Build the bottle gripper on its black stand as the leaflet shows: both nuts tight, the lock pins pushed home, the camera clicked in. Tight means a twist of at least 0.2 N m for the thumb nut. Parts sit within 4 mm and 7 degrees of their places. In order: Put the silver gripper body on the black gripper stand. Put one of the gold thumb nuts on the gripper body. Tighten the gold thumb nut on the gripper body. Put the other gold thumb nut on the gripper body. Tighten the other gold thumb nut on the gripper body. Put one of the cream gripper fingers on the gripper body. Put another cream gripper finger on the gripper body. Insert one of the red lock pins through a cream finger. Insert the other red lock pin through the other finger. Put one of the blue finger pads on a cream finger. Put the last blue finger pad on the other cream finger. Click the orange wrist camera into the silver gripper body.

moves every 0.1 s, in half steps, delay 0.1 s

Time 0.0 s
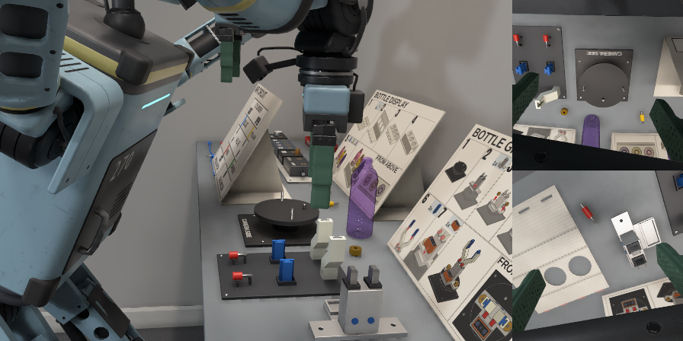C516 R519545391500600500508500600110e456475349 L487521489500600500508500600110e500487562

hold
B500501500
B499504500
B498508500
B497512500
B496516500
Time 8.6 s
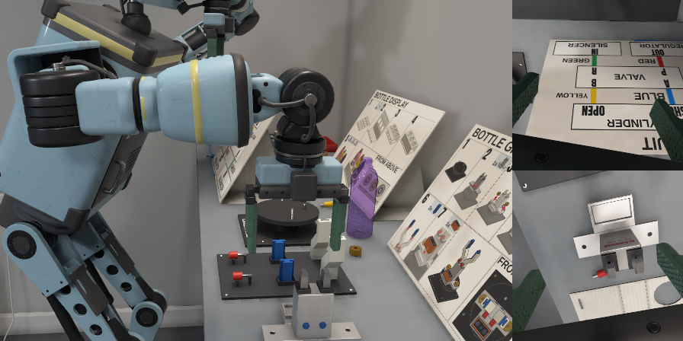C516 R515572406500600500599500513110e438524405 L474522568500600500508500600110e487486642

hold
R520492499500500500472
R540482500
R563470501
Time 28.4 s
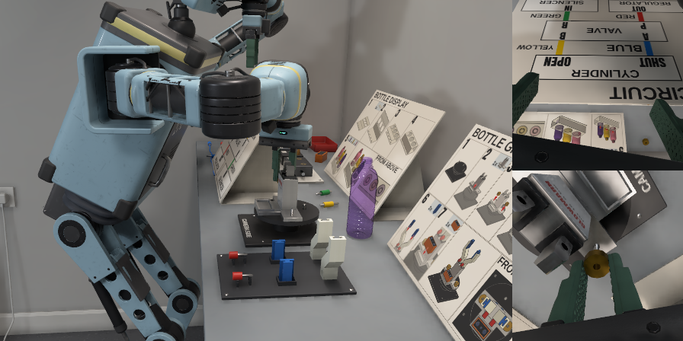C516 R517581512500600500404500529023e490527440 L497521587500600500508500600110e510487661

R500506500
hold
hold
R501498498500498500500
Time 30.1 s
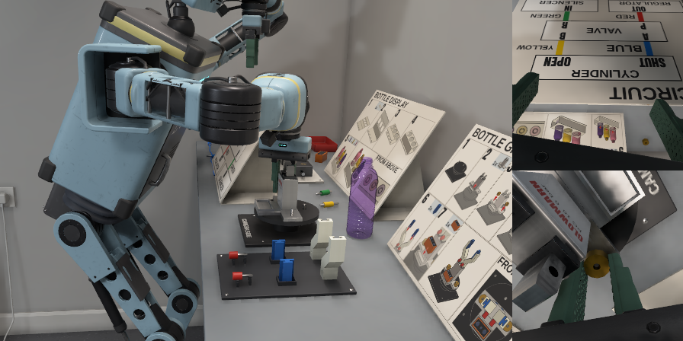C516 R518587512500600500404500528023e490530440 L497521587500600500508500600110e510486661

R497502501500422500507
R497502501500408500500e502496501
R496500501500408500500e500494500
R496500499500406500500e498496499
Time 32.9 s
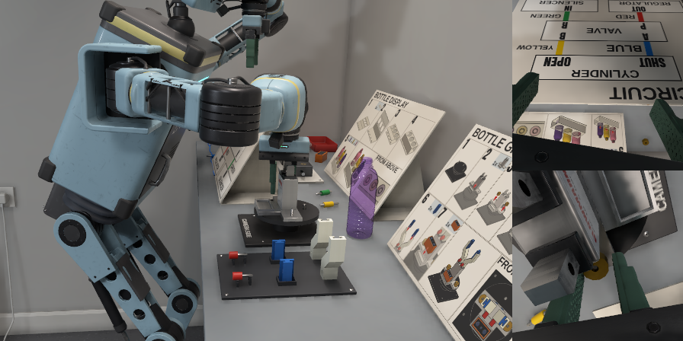C516 R517588512500600500400500500030e490530440 L497521587500600500508500600110e510486661

R498502499500462500500
R500498500500464500500
R498500499500460500500
R498500499500432500500
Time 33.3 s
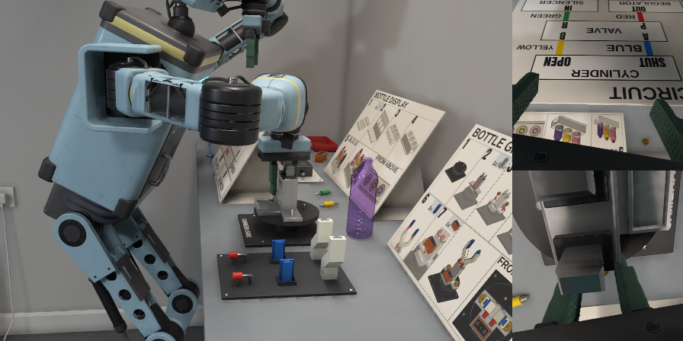C516 R517588512500600500404500472030e490530440 L497521587500600500508500600110e510486661

R496502499500418500471
R498502499500472500500e499496497
R500502500500542500500e500494500
R500502500500578500500e502498501
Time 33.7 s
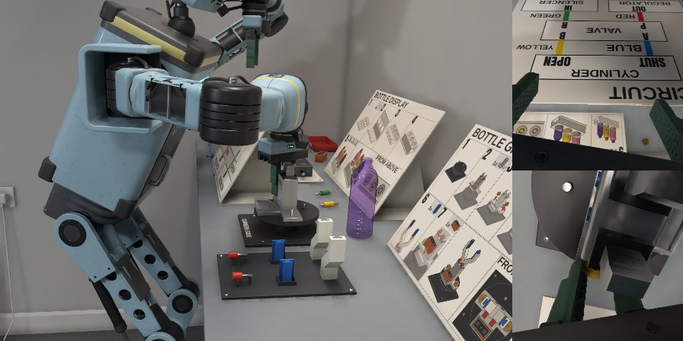C516 R517588513500600500413500451023e490530440 L497522587500600500508500600110e510487661

R500500500500580500500
R500500500500552500500
hold
hold
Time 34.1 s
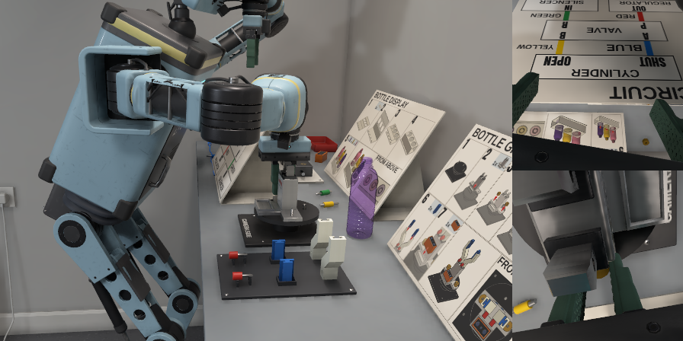C516 R517588513500600500401500486023e490530440 L497521587500600500508500600110e510487661

hold
R493500483500502500515
R492500469500502500503
R500500470
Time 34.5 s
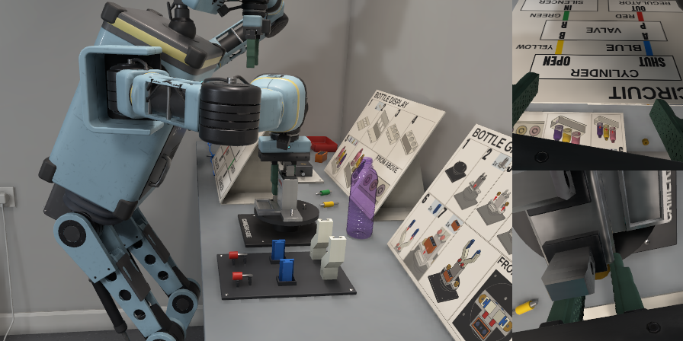C516 R517588511500600500401500487031e489530439 L498522588500600500508500600110e510487661

R510500495
R508502524
R503502544
R496500535500500500500
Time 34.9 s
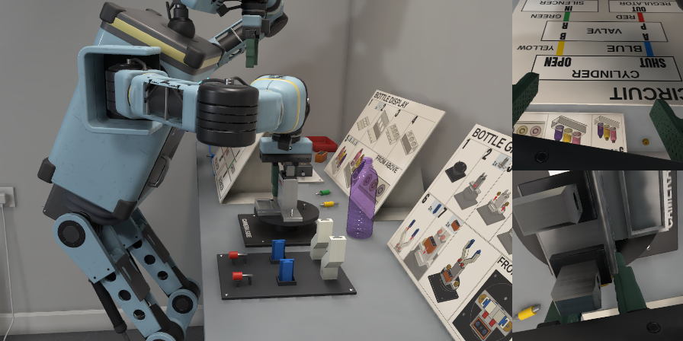C516 R518588512500600500401500487027e489530439 L497521587500600500508500600110e510487661

R490500509
R489502477
R495502456
R504502465
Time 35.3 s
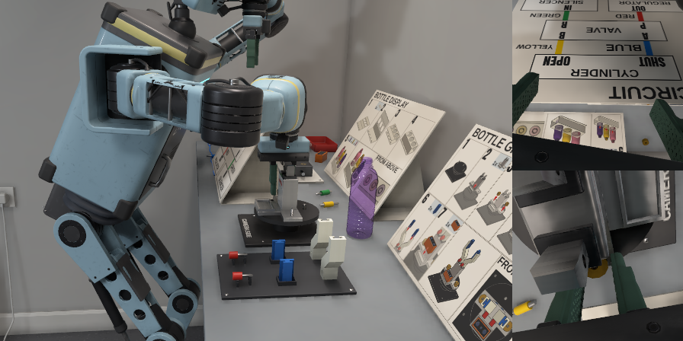C516 R517588512500600500401501487028e490531440 L498522587500600500508500600110e510487661

R508500490
R507498522e522492521
R503498544
R496498535
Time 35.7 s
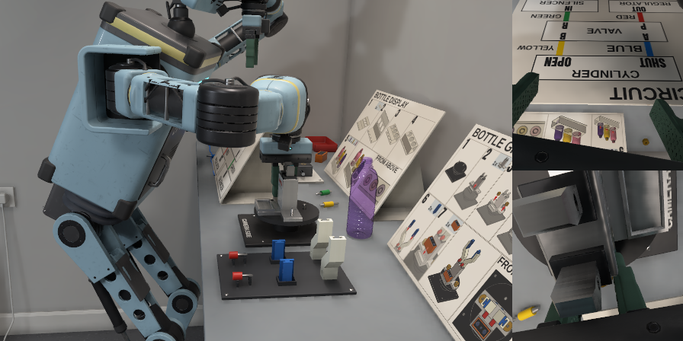C516 R518588512500600500401500487027e489530439 L497521587500600501508499600110e510487661

R490498509
R492498476
R497500456
R504502465
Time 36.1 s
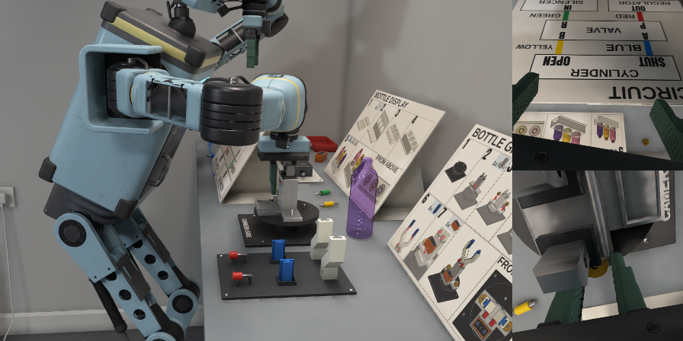C516 R517588510501600500401501487027e488530438 L498522587500600500508500600110e510487661

R508500490
R506500524
R502500543
R494500534
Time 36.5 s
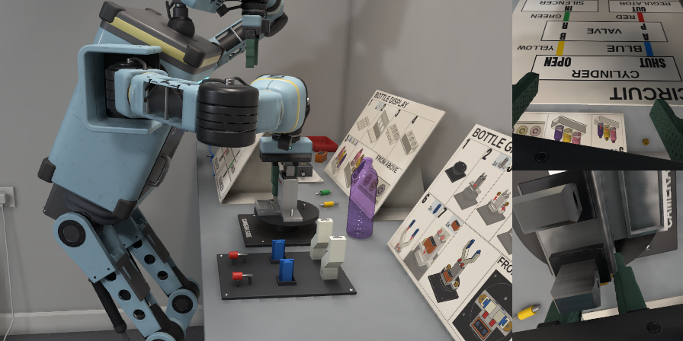C516 R517588513499600500401499487027e491530441 L497521587500600500508500600110e510487661

R488500510
R491500478
R498500457e464492470
R505498463e475492480
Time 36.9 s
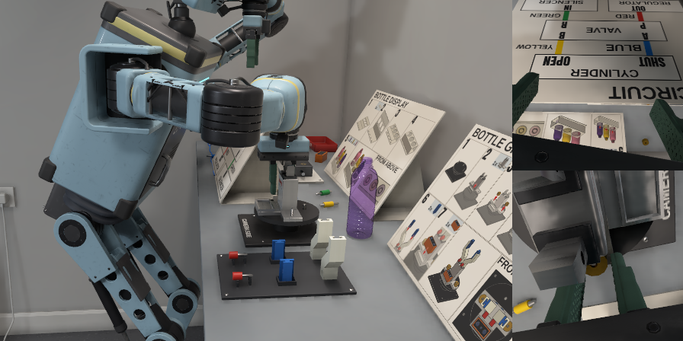C516 R517588511501600500401501487027e488530439 L498522587500600500508500600110e510486661

R508500488
R509500522
R503498544
R494500534
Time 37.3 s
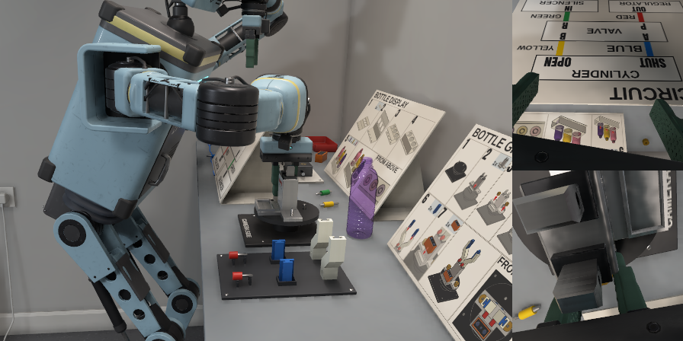C516 R517588513499600500401499487027e491530441 L497521587500600500508500600110e510486661

R490500509
R491500478
R497500454
R503500463
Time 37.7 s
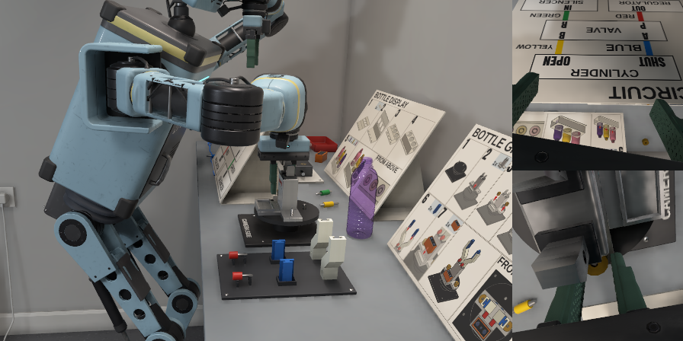C516 R517588512500600500401500487027e490530440 L498522587500600500508500600110e510486661

R508500488
R507502522
R503502544e537496532
R495500537
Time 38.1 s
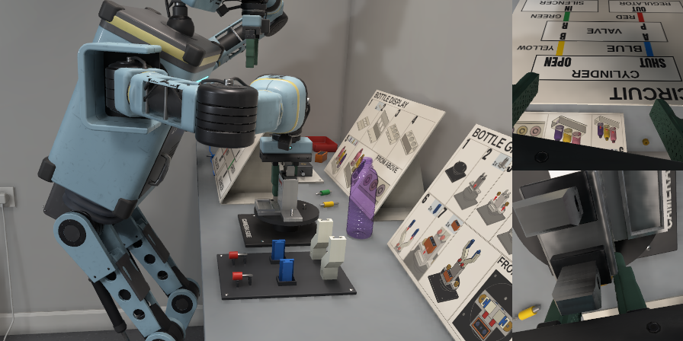C516 R518588512499600500401499487026e489530439 L497521587500600500508500600110e510486661

R488498510
R491498478
R497502456
R501502467
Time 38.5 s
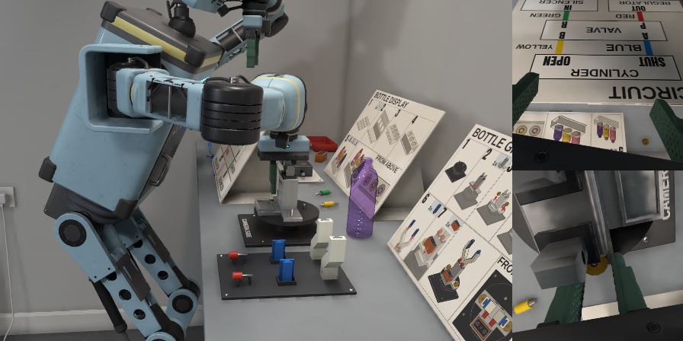C516 R517588512501600500401501487027e490530440 L498522587500600500508500600110e510487661

R505502491
R505500523
R502500541
R495500532
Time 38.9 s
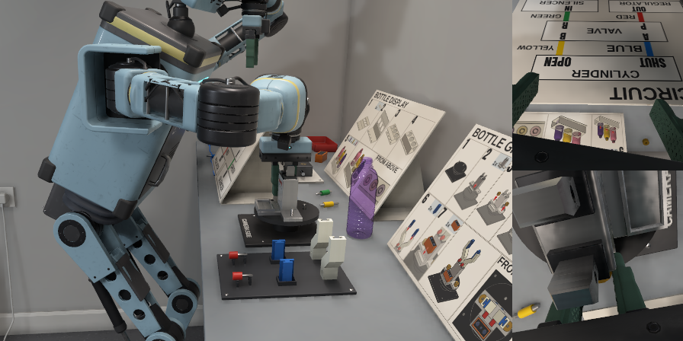C516 R517588512500600500401500487026e489530439 L497521587500600500508500600110e510487661

R488500509
R490500475
R497502454
R505502462
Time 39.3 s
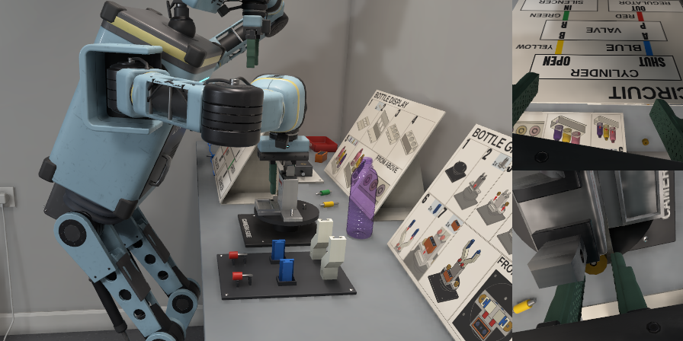C516 R517588511501600500401501487028e488531439 L498522587500600500508500600110e510487661

R507502486
R508500520e521492518
R502498541
R498498525
